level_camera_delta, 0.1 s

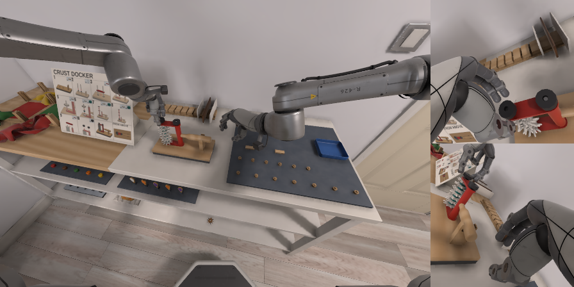R 54 395 441, -28 91 31, -62 -42 66, 40, tips 14 23 134, 26 79 135, 7 79 136, -11 43 71. L -218 365 495, 2 100 0, 12 -1 -99, 40, tips 14 -23 134, 26 -79 136, 7 -79 135, -11 -43 71. Base. Head 0 46. Camera 529, 0 72 70, 100 0 0

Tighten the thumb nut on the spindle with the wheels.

R500500500500500500501t500499500r500500500 L501499501500451502499t500501500i500500500r500500500 B500500500 E500500
